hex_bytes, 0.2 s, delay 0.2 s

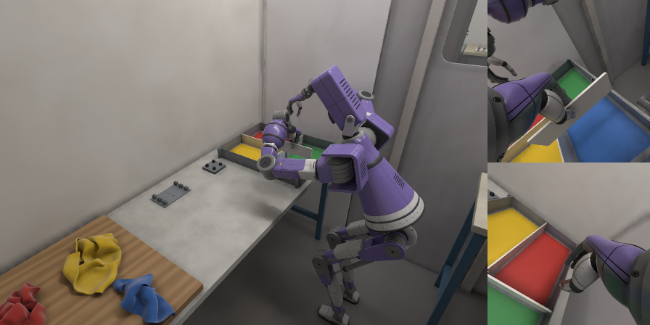R 300 737 1773, 0 100 0, -82 0 57, 34, tips 15 22 125, 21 71 126, 4 72 126, -13 72 122. L 258 797 1463, 0 100 0, -72 -1 -70, 0, tips 15 -38 124, 20 -53 125, 5 -51 125, -13 -48 121. Base. Camera 1760, -1 52 85, 100 2 0

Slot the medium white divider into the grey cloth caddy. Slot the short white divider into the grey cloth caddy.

800800800800800800A578008008008008008008008008008008008007C768B82F800800800FFF800800800800800800800800800800800800800800800
